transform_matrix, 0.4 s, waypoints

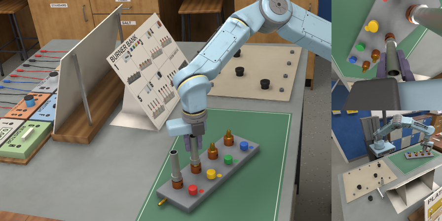R 563 333 113, 0 0 -100, 89 45 0, 21. Base. Camera 261 1320 860, 31 -80 -52, -95 -30 -11
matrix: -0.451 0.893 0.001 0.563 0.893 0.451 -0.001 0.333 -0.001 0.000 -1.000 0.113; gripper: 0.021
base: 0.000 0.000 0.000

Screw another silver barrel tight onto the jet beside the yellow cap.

matrix: -0.153 0.988 0.000 0.561 0.988 0.153 -0.001 0.336 -0.001 0.000 -1.000 0.112; gripper: 0.013
